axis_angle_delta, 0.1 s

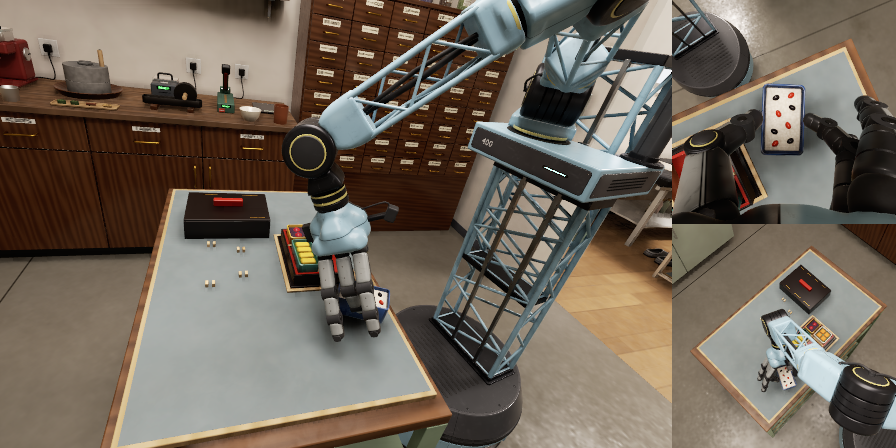R 678 187 83, -35 30 -89, 61 79 2, 53, tips 0 -41 176, 30 99 174, 0 36 178, -30 101 174. Camera 1006 586 497, -46 -74 -49, -88 44 16

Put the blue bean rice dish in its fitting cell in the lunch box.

position: -0.2 -2.1 1.7; rotation: 0.00 0.00 -1.00 8.0; gripper: 3.9; thumb: 0.0 1.1 -0.2; index: 0.0 -0.4 0.2; middle: 0.0 -1.5 -0.3; ring: 0.0 -0.2 0.1
